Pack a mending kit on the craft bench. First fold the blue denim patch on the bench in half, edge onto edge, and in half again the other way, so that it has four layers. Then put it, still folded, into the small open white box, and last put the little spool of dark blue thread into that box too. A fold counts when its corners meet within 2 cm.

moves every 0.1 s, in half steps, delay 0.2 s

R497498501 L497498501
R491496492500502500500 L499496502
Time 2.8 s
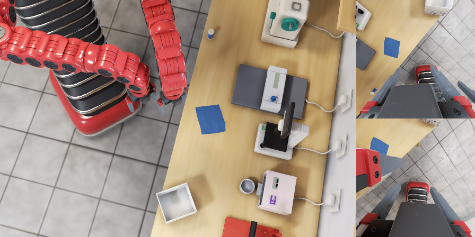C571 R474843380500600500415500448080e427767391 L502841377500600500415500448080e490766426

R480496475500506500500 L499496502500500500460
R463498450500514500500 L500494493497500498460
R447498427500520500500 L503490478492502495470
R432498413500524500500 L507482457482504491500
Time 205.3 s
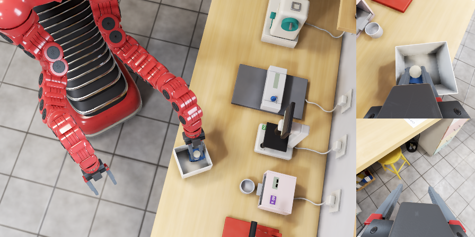C571 R437898310525588459415500448070e391857374 L528902344515588455405500468028e486849413

hold
hold
L499498502
hold
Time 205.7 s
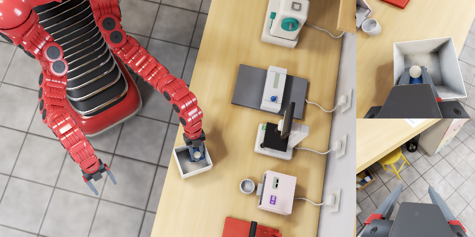C571 R437898310525588459415500448070e391857374 L529905344516588455405500468028e487851413

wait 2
L499500502
L498504503
L499508504
L499508504500498500500
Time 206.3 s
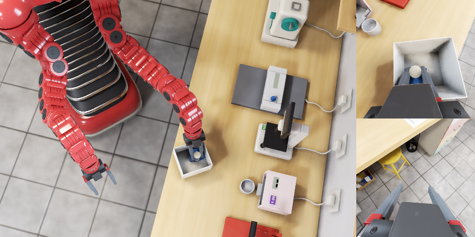C571 R437898310525588459415500448070e391857374 L529905344516588455405500468028e487851413

hold
hold
L499498502500500500500
hold
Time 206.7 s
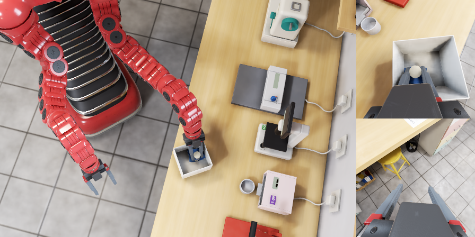C571 R437897310525588459415500448070e391857374 L529906344516588455406500467028e487853414

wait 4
L499500502500500500510
L499496502
L497480505
L496458509503500499500
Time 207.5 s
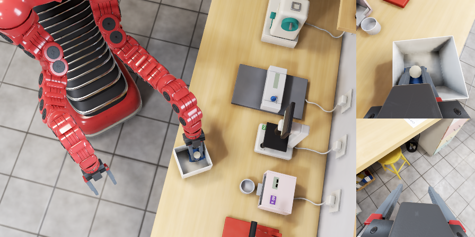C571 R437898310525588459415500448070e391857374 L529906344516588455406500467028e487852414

L494434513
L495420508506500502500
L494408501509500504500
L495394490511500505500
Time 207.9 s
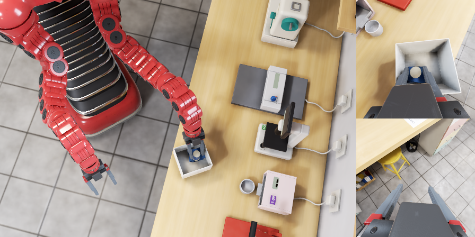C571 R437898310525588459415500448070e391857374 L529901345516588455406501467038e487850414

L496404488509500504500
L499420487508500503500
L500454493
L501476498
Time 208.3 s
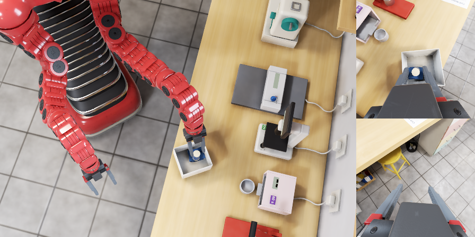C571 R437898310525588459415500448070e391857374 L528887345514590459406500467038e486832409

hold
L499496502500500500500
hold
hold
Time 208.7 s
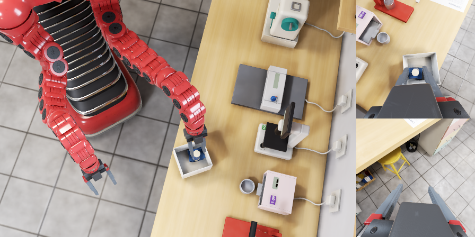C571 R437898310525588459415500448070e391857374 L528879343513591462406500467038e486823407

L503502509493500500488
Re504500501 L507502522485500497500e497560527
L514506538476500494500
L519506548470500488500
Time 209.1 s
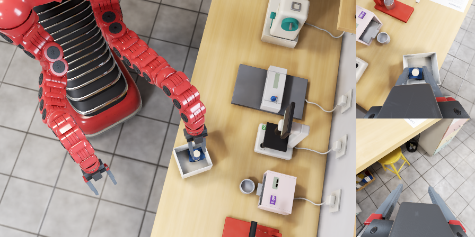C571 R437898310525588459415500448070e391857374 L528879343513592462406500467038e486824407

L523504556465500484500
L525502557462500485500e542606637
L523506553461502487500e556600646
L514516548463504488500e558600642
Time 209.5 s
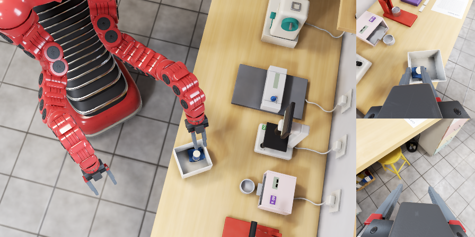C571 R437898310525588459415500448070e391857374 L531880349517584449406499467026e487842421

R499498502 L506532530463504488500e540598619
Re504500501 L497542515463504490500e521600592
Re506500499 L495542504468504494500e506588561
Re504502501 L497530501476502496500e501572539
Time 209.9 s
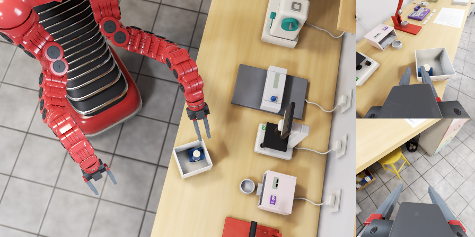C571 R437897310525588459415500448070e391857374 L535882358526567430406502467026e496858445

R499498502 L497516501485502497500e498546518
L499506502e500522507
hold
hold
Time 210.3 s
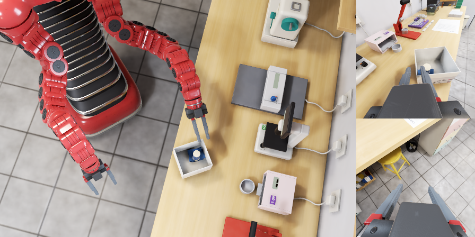C571 R437898310525588459415500448070e391857374 L535888358527556422405501467026e496871454

hold
L502506489
L505516477
L507524467499500502500
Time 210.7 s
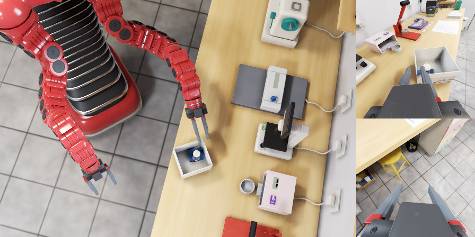C571 R437898310525588459415500448070e391857374 L535889358527554420405500468026e496872454

L508526469
L507522471
R499496502 L508518477
L505512484
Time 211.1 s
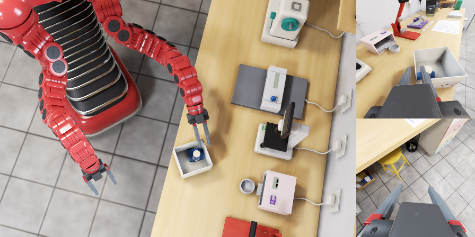C571 R437898310525588459415500448070e391857374 L536893353526554420405499469026e495873449

hold
hold
L498496503500498500488
hold
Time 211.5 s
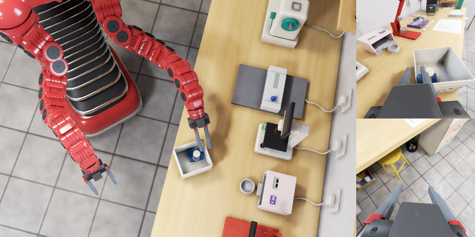C571 R437898310525588459415500448070e391857374 L538895350526554420405499468026e494874445

L499498502
hold
L499498502500500500486
hold
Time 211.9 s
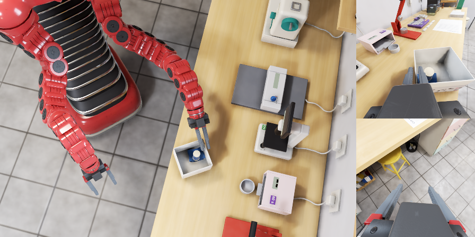C571 R437898310525588459415500448070e391857374 L538895350527554420405499467014e494874445

hold
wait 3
L494496487
L490496472
L483496453
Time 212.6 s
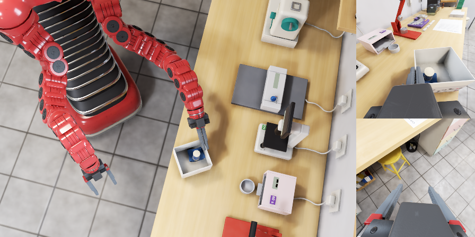C571 R437898310525588459415500448070e391857374 L538895350527554420405499467002e494874446

L481496445
L480498439
L479496436
L478496435
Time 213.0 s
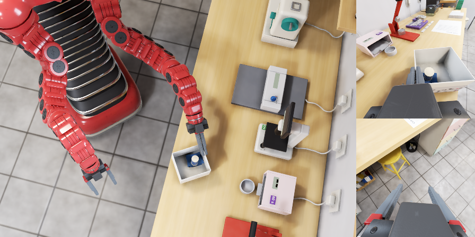C571 R437898310525588459415500448070e391857374 L536895345527554420405499468002e492873439

L478496435
L478498438
L476496437
L476498437
